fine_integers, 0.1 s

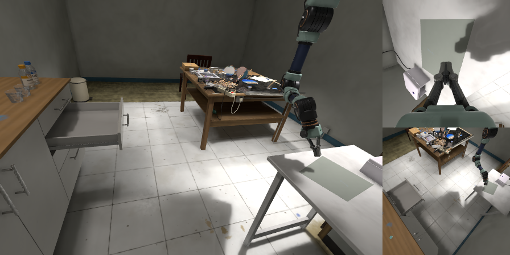R 394 -102 904, 54 22 -81, -72 -37 -58, 0. Base. Camera 835 -912 1368, -81 30 -51, 29 95 11
39441,-10157,90425,-22017,13704,-4962,0,0,0,0

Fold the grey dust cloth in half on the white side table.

40512,-8295,88325,-21151,14345,-5194,19,0,-15,0
